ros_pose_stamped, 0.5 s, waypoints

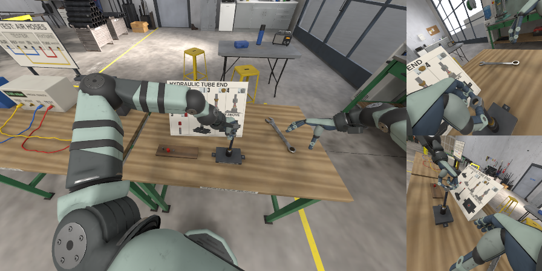R 594 -163 201, -34 24 -91, 57 82 0, 81, tips 13 -10 103, 18 89 104, 3 89 105, -11 90 102. L 526 80 170, -2 -42 -91, -100 0 2, 11, tips 15 -22 91, 14 -55 92, 5 -38 53, -8 -36 46. Base. Head 25 49. Camera 126 33 613, 59 28 -76, 43 -90 0
right_pose: {position: {x: 0.5936, y: -0.1628, z: 0.2005}, orientation: {x: -0.291, y: -0.932, z: -0.065, w: 0.204}}
right_gripper: {position: 0.0806}
right_thumb: {thumb_x: 0.0125, thumb_y: -0.0103, thumb_z: 0.1033}
right_index: {index_x: 0.0177, index_y: 0.0890, index_z: 0.1043}
right_middle: {middle_x: 0.0033, middle_y: 0.0895, middle_z: 0.1053}
right_ring: {ring_x: -0.0105, ring_y: 0.0899, ring_z: 0.1022}
left_pose: {position: {x: 0.5257, y: 0.0803, z: 0.1703}, orientation: {x: 0.692, y: -0.689, z: 0.145, w: 0.158}}
left_gripper: {position: 0.0112}
left_thumb: {thumb_x: 0.0147, thumb_y: -0.0224, thumb_z: 0.0906}
left_index: {index_x: 0.0145, index_y: -0.0546, index_z: 0.0919}
left_middle: {middle_x: 0.0054, middle_y: -0.0378, middle_z: 0.0530}
left_ring: {ring_x: -0.0083, ring_y: -0.0358, ring_z: 0.0465}
base: {forward: 0.0000, left: 0.0000, turn_left: 0.000}
head: {pan: 0.442, tilt: 0.859}

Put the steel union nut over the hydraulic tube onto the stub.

right_pose: {position: {x: 0.5936, y: -0.1625, z: 0.2006}, orientation: {x: -0.291, y: -0.932, z: -0.065, w: 0.204}}
left_pose: {position: {x: 0.5262, y: 0.0778, z: 0.1508}, orientation: {x: 0.693, y: -0.688, z: 0.145, w: 0.159}}
left_gripper: {position: 0.0000}
left_thumb: {thumb_x: 0.0148, thumb_y: -0.0281, thumb_z: 0.0879}
left_index: {index_x: 0.0158, index_y: -0.0476, index_z: 0.0892}
left_middle: {middle_x: 0.0054, middle_y: -0.0378, middle_z: 0.0529}
left_ring: {ring_x: -0.0083, ring_y: -0.0358, ring_z: 0.0464}
base: {forward: 0.0000, left: 0.0001, turn_left: 0.000}
